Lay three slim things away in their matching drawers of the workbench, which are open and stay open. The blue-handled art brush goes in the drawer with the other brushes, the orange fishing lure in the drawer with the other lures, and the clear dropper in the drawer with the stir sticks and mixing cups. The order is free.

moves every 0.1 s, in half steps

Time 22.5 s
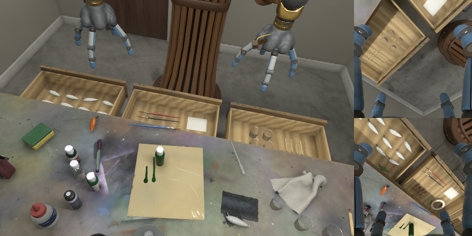C552 R437653458499600500598501479195t500390679i609500679m500609679r391500679e481609549 L594652433500600500402500521195t500610679i610500679m500390679r390500679e598613533

R499498502 L499498502t500499500i499500500m500501500r501500500
R499486489500494500500t500506500i494500500m500494500r506500500 L495488490500494500500t500494500i494500500m500506500r506500500
R496468469500482500500t500512500i489500500m500489500r511500500 L489474471500482500500t500488500i488500500m500512500r512500500
R494452449500472500500t500511500i489500500m500489500r511500500 L484462454500474500500t500489500i488500500m500512500r512500500
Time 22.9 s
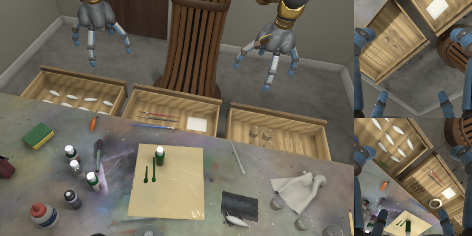C552 R436649453499600500599501488181t500400679i601500679m500600679r400500679e480607545 L592648429500600500401500512181t500600679i600500679m500400679r400500679e597612529

R494442437500466500500t500508500i489500500m500489500r511500500 L481456443500470500500t500492500i489500500m500511500r511500500
R494440437498466499500t500505500i489500500m500489500r511500500 L481454443498468499500t500495500i489500500m500511500r511500500e456462435
R495446446498470499500t500505500i489500500m500489500r511500500 L482458454498472499500t500495500i489500500m500511500r511500500e440462446
R494452456500474500500t500506500i489500500m500489500r511500500 L480464464500478500500t500494500i489500500m500511500r511500500e451464452
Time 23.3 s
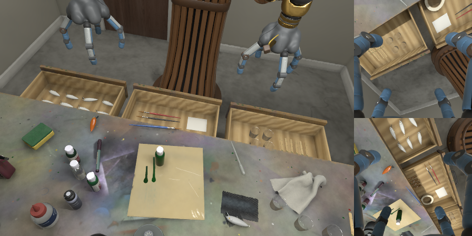C552 R435637439500600501599500513160t500408679i587500679m500587679r413500679e476598532 L588639417500600500401500490159t500592679i586500679m500414679r414500679e589604517

R495446452498472499500t500507500i489500500m500489500r511500500 L482460458500474500500t500492500i489500500m500511500r511500500e467460447
R494438441498468499500t500508500i489500500m500489500r511500500 L480454447498468499500t500492500i489500500m500511500r511500500
R495434433498464499500t500508500i489500500m500489500r511500500 L478450440498468499500t500491500i489500500m500512500r511500500
R494434430498464499500t500509500i489500500m500489500r511500500 L480450439498468499500t500491500i488500500m500512500r512500500
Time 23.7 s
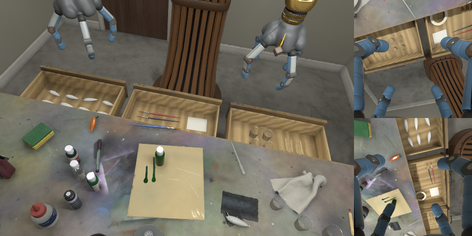C552 R433624425500600501593499537136t500418679i574500679m500574679r426500679e471586520 L584630405500600501406500467134t500581679i573500679m500427679r427500679e583595505

R494434430497464501500t500509500i489500500m500489500r511500500 L478450440498466499500t500491500i488500500m500512500r512500500
R492434434497464501500t500509500i488500500m500488500r512500500 L477450442498466499500t500491500i488500500m500512500r512500500
R493436439498464499500t500509500i488500500m500488500r512500500 L478448444498468499500t500491500i488500500m500512500r512500500
R494436441498466499500t500510500i488500500m500488500r512500500 L478448444498468499500t500489500i488500500m500512500r512500500
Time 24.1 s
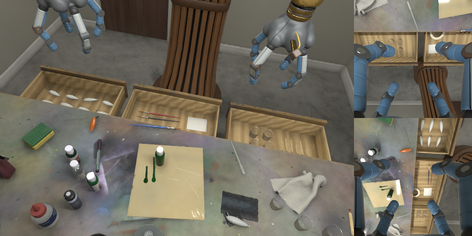C552 R431611410500600501579499562110t500430679i560500679m500560679r441500679e465569507 L579619391500600501418500443108t500569679i558500679m500442679r442500679e578581493

R496444448496470499500t500512500i487500500m500487500r513500500 L479448442498466499500t500488500i487500500m500513500r512500500
R497452457496476499500t500512500i487500500m500487500r513500500 L480450441498466499500t500488500i487500500m500513500r513500500
R501470473497486501500t500513500i487500500m500487500r513500500 L481452443498468499500t500487500i487500500m500513500r513500500
R501486492497494501500t500513499i488500499m500488499r512500499 L480452445498468499500t500487500i487500500m500513500r513500500
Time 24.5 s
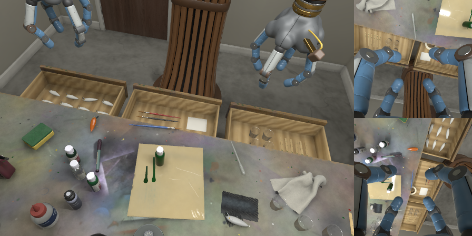C552 R431603401500600501568499573079t500446679i544500679m500544679r456500679e461553500 L574609377500600501435501424076t500553679i543500679m500457679r457500679e575564481

Rt500513499i494500499m500494499r506500499 L482456452497472501500t500487500i487500500m500513500r513500500
Rt500513500i496500500m500496500r504500500 L485462461497476501500t500487500i492500500m500507500r511500500
Rt500501500i498500500m500498500r502500500 L490474478496484499500t500487499i494500499m500506499r506500499
Rt500504498i488500496m500488496r512500496 Lt500487499i496500499m500504499r504500499
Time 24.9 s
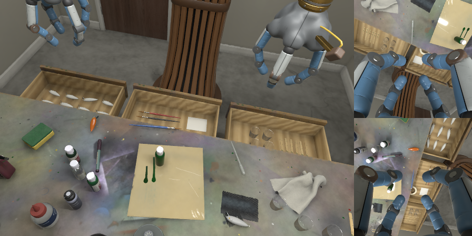C552 R431603401500600500568500573062t500456679i538500679m500538679r462500679e461554500 L571602369501600501448501415048t500536679i532500679m500468679r469500679e575548473

Rt500504500i499500500m500499500r501500500 L501498504497500501500t500497498i491500497m500509497r508500497
Rt500505499i495500498m500495498r505500498 Lt500501500i499500500m500501500r501500500
Rt500511497i487500495m500487495r513500495 Lt500500501i501500500m500499500
Rt500501500i504500501m500504501r496500501 Lt500492497i492500496m500508496r508500496
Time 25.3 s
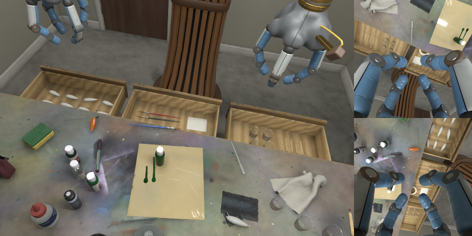C552 R431603401500600500568500573042t500466676i527500675m500527675r473500675e461554500 L571603369500600500447500415042t500533679i529500678m500471678r471500678e575548474

Rt500499502 L502498507t500484493i480500490m500520490r520500490
R501496509 L503496509t500499501i502500502m500498502r498500502
Lt500502502i502500502m500498502r498500502
Lt500507504i512500506m500488506r487500506
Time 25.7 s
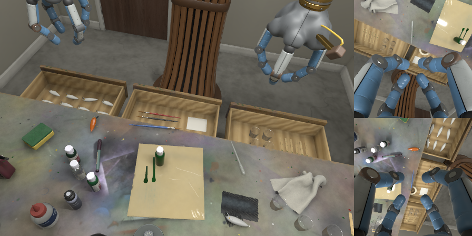C552 R431602401500600500568500573055t500463679i538500678m500538678r462500678e461555500 L571602369500600500447500415031t500527677i523500676m500477676r477500677e575550474

hold
hold
L501500504
R501504504e501482490 L500504506e509486491
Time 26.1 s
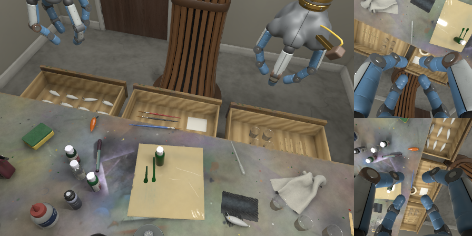C552 R430603401500600500568500573056t500463679i538500678m500538678r462500678e461554500 L571603369500600500447500415039t500530679i529500679m500471679r471500679e575549474

R501512504e501492490 L502510507i501500500m500499500e509494491
R505520504e499502491 L503520505e508502490
R503526505e494508492 L501526504e506508489
R501532504e494514492 L501534504e508512490
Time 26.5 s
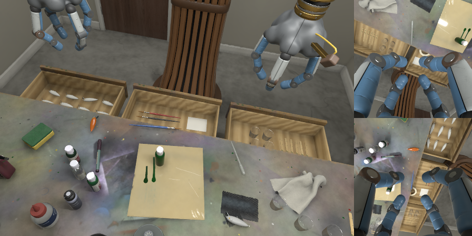C552 R431608401500600500568500573056t500463679i538500678m500538678r462500678e462559500 L571608370500600500447500415040t500530679i530500679m500470679r470500679e575554474

R499540504e494518492 L501540504e508518490
R501548504e494524494 L501546504e507522492
R503546505e494524494 L500546506e507522492
R503536505e496518492 L502538507e507518492
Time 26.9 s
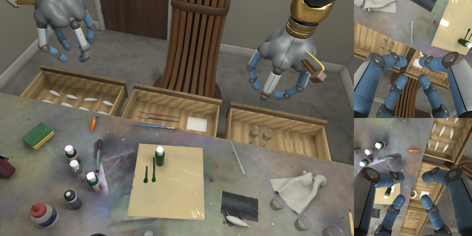C552 R431619401500600500568500573056t500463679i538500678m500538678r462500678e462568500 L571619370500600500447500415040t500530679i530500679m500470679r470500679e575563474

R501532504e494516492 L503532505e508514490
R500534506e494518492 L501534504e508516490
R500536506e494518492 L501534504e508518490
R501536503e494518492 L501536504e508518490
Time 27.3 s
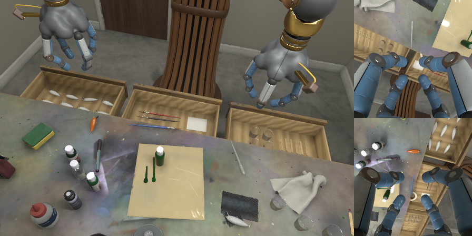C552 R431627401500600500568500573056t500463679i538500678m500538678r462500678e462576500 L571627370500600500447500415040t500530679i530500679m500470679r470500679e575571474

R501536503e494518492 L503536505e506518489
R501538504e494520492 L503538505e505520491
R503536505e494522492 L501536504e508520490
R502538507e494522492 L500538506e508520490
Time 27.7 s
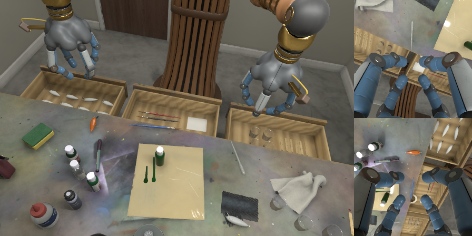C552 R431635401500600500568500573056t500463679i538500678m500538678r462500678e462585500 L571636370500600500447500415040t500530679i530500679m500470679r470500679e575580474

R501534504e494518492 L501534504e508516490
R501534504e494518492 L501534504e506518489
R501538504e494520492 L501538504e507520492
R501536504e494520492 L501536504e507520492
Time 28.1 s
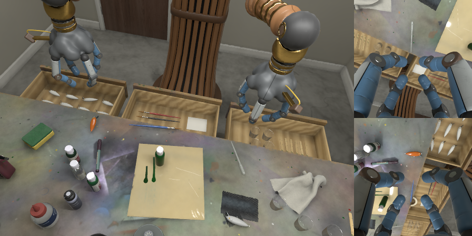C552 R431644401500600500568500573056t500463679i538500678m500538678r462500678e462593500 L571644370500600500447500415040t500530679i530500679m500470679r470500679e575589474

R501538504e494520492 L501536504e507520492
R501538504e496520492 L501536504e507520492
R501536504e496520492 L503536505e507520492
R501534504e494520492 L503534505e505520491
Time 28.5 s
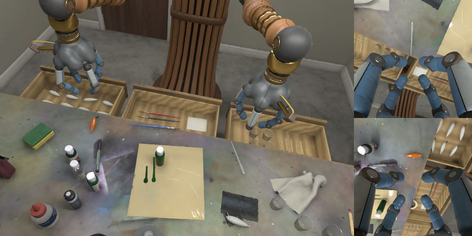C552 R431653401500600500568500573056t500463679i538500678m500538678r462500678e462602500 L571653370500600500447500415040t500530679i530500679m500470679r470500679e575597474

R501536504e494522494 L501538504e505520491
R501536504e494522494 L501538504e507520492
R501538504e494522494 L501538504e507520492
R501536504e496520492 L501534504e507520492
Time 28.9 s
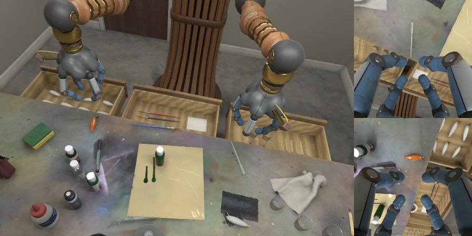C552 R431661402500600500568500573056t500463679i538500678m500538678r462500678e462610500 L571662370500600500447500415040t500530679i530500679m500470679r470500679e575606474

R503536505e496520492 L500534506e507520492
R503532503e494518492 L501532504e507518492
R501536504e494520494 L501536504e505520491
R501534504e494520492 L501534504e505520491
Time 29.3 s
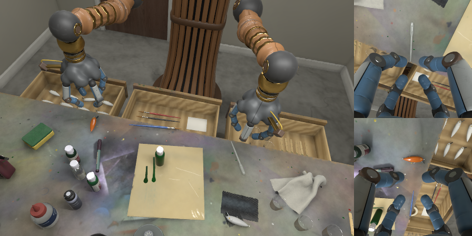C552 R431670402500600500568500573056t500463679i538500678m500538678r462500678e462618500 L571670370500600500447500415040t500530679i530500679m500470679r470500679e575614474

R501536504e496522492 L501536504e507520492
R501534504e496520492 L501534504e507520492
R501534504e494520494 L503534505e507520492
R501534503e494520494 L501534504e505520491
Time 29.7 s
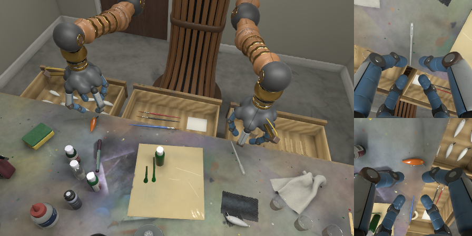C552 R431678402500600500568500573056t500463679i538500678m500538678r462500678e462627500 L571678370500600500447500415040t500530679i530500679m500470679r470500679e575622474

R501534504e496520492 L501534504e505520491
R501526504e496518492 L501526504e505518491
R501518503e494512492 L501518504e505510491
R501510504e494500492 L501510504e505500491
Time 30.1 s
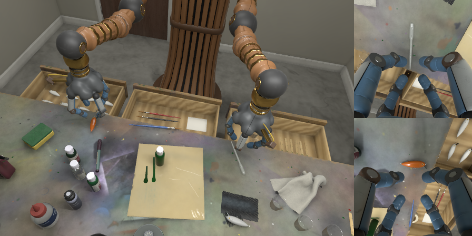C552 R431683401500600500568500573056t500463679i538500678m500538678r462500678e462634500 L571683370500600500447500415040t500530679i530500679m500470679r470500679e575629474

hold
hold
hold
hold
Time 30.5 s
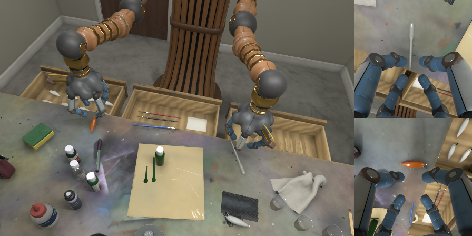C552 R431683402500600500568500573056t500463679i538500678m500538678r462500678e462635500 L571683370500600500447500415040t500530679i530500679m500470679r470500679e575630474

R501500503
R499502502 L501502503
R491518503500502500500 L506520502500502500500
R480538504 L511540499500504500500
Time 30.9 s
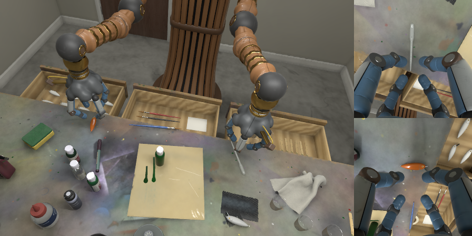C552 R429687401500600500569500573056t500463679i538500678m500538678r462500678e462634500 L572687369500600500446500416040t500530679i530500679m500470679r470500679e576630474

R476554503500502500500 L511558497500506500500
R478562503 L509562497500506500500
R486560504498502499500 L506558502498504499500
R494552504 L505550504497504501500
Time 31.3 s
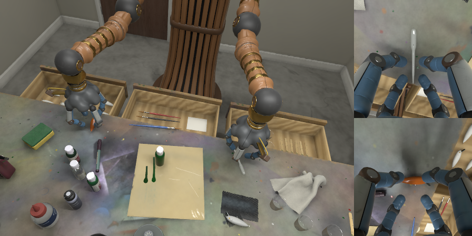C552 R425700401501600501570499572056t500463679i538500678m500538678r462500678e458635501 L573700368500600501443501418040t500530679i530500679m500470679r470500679e579630473

R498542506 L503542505
R501536504 L503532505498500499500
R503526505 L500524506
R502516507 L500516506
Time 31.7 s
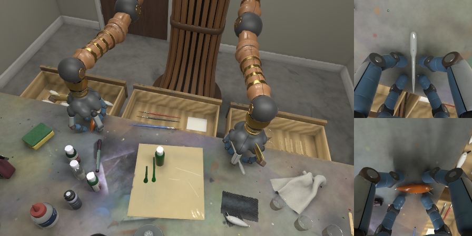C552 R425707401500600500570500572055t500463679i538500678m500538678r462500678e457635501 L573707368500600500443500418040t500530678i529500679m500470679r471500679e580630473

R502510507t500499500
hold
Ri500500501 L500508506
hold
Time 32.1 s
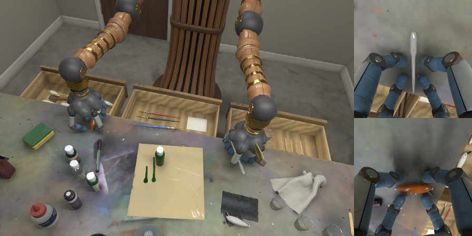C552 R425707401500600500569501572055t500463678i538500678m500538678r462500678e458635501 L573707368500600500443500418040t500530678i530500679m500470679r471500679e581629472

Rm500500501 Lt500500501
R504506506 L502506507
R506504506t500501501i499500501m500498501r502500501 L502504507t500498500i498500500m500502500r502501500
Rt500507500i493501500m500493500r507500500 Lt500493500i492500500m500508500r508501500
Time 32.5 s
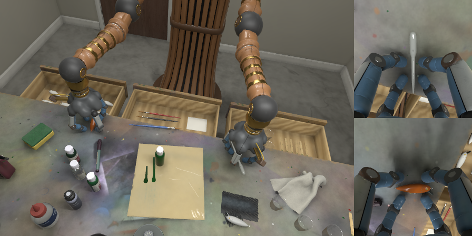C552 R425707401500600500570500572054t500463679i537499679m500537679r463500679e458636501 L573707367500600500443500418037t500528679i529500679m500471679r472500679e581630472

R504504506t500512500i488501500m500488500r512500500 L501504509t500488500i488500500m500511500r512501500
Rt500513500i488501500m500487500r513500500 Lt500488500i488500500m500512500r512500500
Rt500512500i488500500m500488500r512500500 Lt500492500i491500500m500509500
Rt500504498i494500497m500494497r506500497 Lt500493496i489500494m500512494r511500494
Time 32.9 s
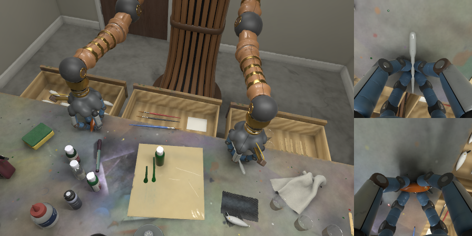C552 R425707401500600500570500572027t500478679i525499679m500524680r477500679e458636501 L574707368500600500443500418011t500515679i516500679m500484679r484500679e581630473

Rt500508494i485500491m500485491r514500491 Lt500487492i480500488m500520488r520500488
R503504505t500514490i476501485m500476484r522500485 Lt500492495i488501493m500511494r511500494
Rt500516491i476502486m502475485r522499487 Lt500498500i497501500m499501500r502499500
Rt500513493i481504489m505484491r518497490 Li498502500
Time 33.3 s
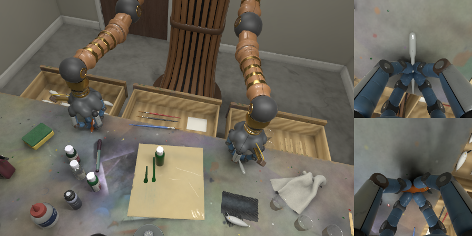C552 R426707401500600500570500572014t500483674i519496675m496517674r482503675e458636502 L574707368500600500443500418006t500513677i512499677m500488676r488501676e581631473

Ri480506489m506483491r518496490 Lt500498499
Rt500509495i480507488m506482490r518494489
Ri480508488
Rm507483489 L502500507
R501492504 L500492506
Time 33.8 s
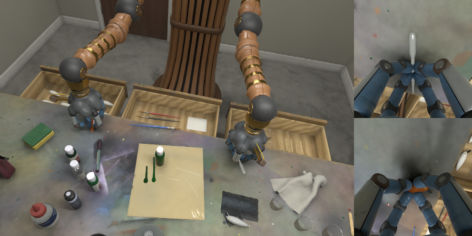C552 R426707401500600500570500572014t500484674i519495675m496517675r482503675e458636502 L574707368500600500443500418006t500513677i512499677m500487677r488501677e581630473

R501478504i480509487m508483489r518492488 L499480508i498503499m500503499
R500460506 L501460509t500497499i497503499m500504498r504499498
R499448510i480510487m509483489 L505446510t500496498i495500497m500506497r505500497
R493446515 L513446513i493499496m499507496r506500496
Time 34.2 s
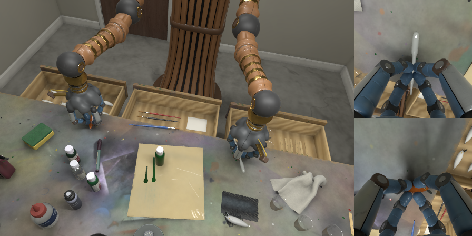C552 R425700402500600500570500572014t500484674i519496675m496517675r482503675e458638502 L574700368500600500443500418005t500513677i512501677m501488677r488500677e579632474

R488452517i480511486r518490488 L519454513t500495497i492499495m499508496r507500496
R492472512 L514472509i492500495m499509495r508499495
Ri479512486m510483489r518489488 Lt500494496i491500494m499510494r510499494
Lt500493496i489500494m499511494r511499494
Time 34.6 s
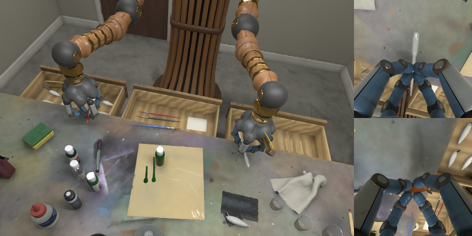C552 R424694404500600500570500572014t500484674i519496675m496517675r482502675e458638502 L576694369500600500443500418004t500512677i512500677m501488677r489501676e579633474

R499498504t500510494i480504488m504481488r519498488 Lt500492496i488500493m499511493r512499493
L503498505t500492495i487500492m499512492
Lt500491495m499514492r514499492
Lt500490494i485500491m499515491r515499491
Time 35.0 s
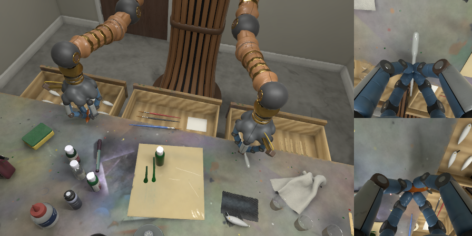C552 R423694404500600500570500572014t500484674i518495675m496517675r483503675e458638502 L576694369500600500443500418004t500512677i511500677m501488676r489501676e579633474

Li484500490m499516490r516499490
Ri481506488r518496488 Lt500489493i483500489m499517489r517499489
R501496504 Lt500488493i482500488m499518488r518499488
Lt500488492i481500487
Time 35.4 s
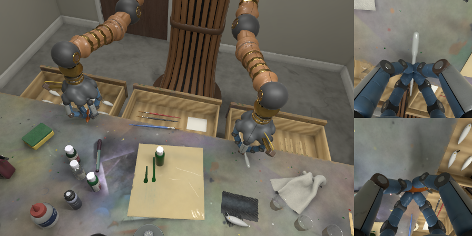C552 R423694404500600500570500572013t500484674i518494675m496517675r483504675e458638502 L576694369500600500443500418003t500511677i511500677m501489676r489501676e579633474

Ri482508488r518494488 Lt500487492i480500487m499520487r519499487
R489494513500508500500 L516492509499494502500t500486491i479500485m499521486r520499486
R472488528498522499500 L544484521497482503500i478500485m499522485r521499485
R457484541497532497500e494520513 L568480531494472504500t500485490i477500484m499523484r522499484
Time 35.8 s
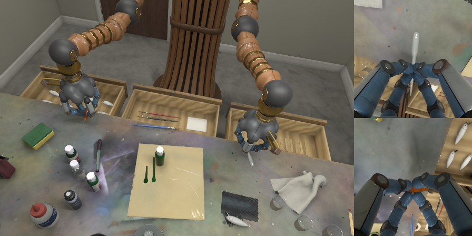C552 R420692406500600499575500566013t500484674i517494675m496517675r483504675e457640504 L581692371499600499448499415002t500511676i511500676m501489676r490501676e579637476

R453486546495536496500 L578484537494466506500
R454490544497536497500i482509488r518493488 L585490537496464507500
R454496544497536497500 L587498537496464505500
R454498544497536497500 L587500535496464505500
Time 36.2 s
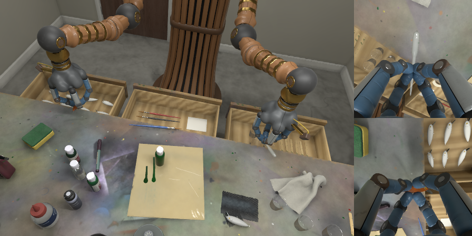C552 R410690415502600495590500543013t500484674i517494675m496517675r483504675e456648508 L598690378495600493472492404002t500511676i511500676m501489676r490501676e583649482

R452498543497536497500 L587500535496464505500e515522511
R452498543499534497500 L587498535496464505500e494508506
R451500545499534496500i482510489r518492488 L585498537496466505500e478494501
R451500545497536495500 L583498536494466504500e474486496
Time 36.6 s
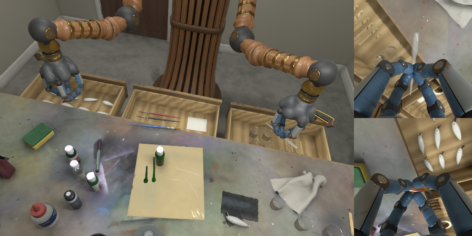C552 R399690425503600492598498517013t500484674i517494675m496517675r483504675e454653512 L618690385492599487499487401002t500511676i511500676m501489676r490501676e582653484

R452498543497536497500i482506488r518496488 L583498536494464504500e473478491
R454498544497534497500 L585500537496464505500e476468484
R452498543497534497500 L585498535497464503500e478456478
R452498543497536497500 L582510532497464503500e480452477
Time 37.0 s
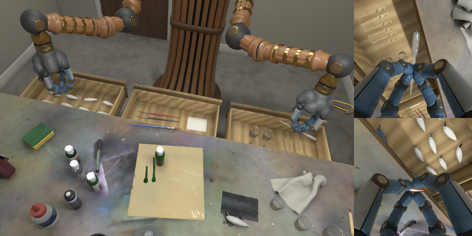C552 R389690434504599487599495490013t500484674i517494675m496517675r483504675e452657516 L637690392492598481527484405002t500511676i511500676m501489676r490501676e576648482

R452498543497536497500 L577526528497464503500e496464482
R454500544499534497500 L558550515497468503500e508494494
R454498544499534497500 L534572499495472503500e511516506
R454500544497536497500 L513590485496478501500
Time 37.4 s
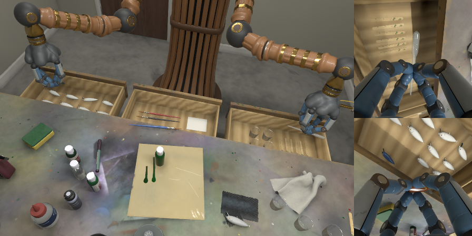C552 R378690443502599484593492464013t500484674i517494675m496517675r483504675e449659518 L649701395493597476550482415002t500511676i511500676m501489676r490501676e577645480

R452498543496536499500 L499598477498490499500
R452500543497536497500 L494600475
R452502543497536497500 L494598475
R455514540497534497500 L493592477
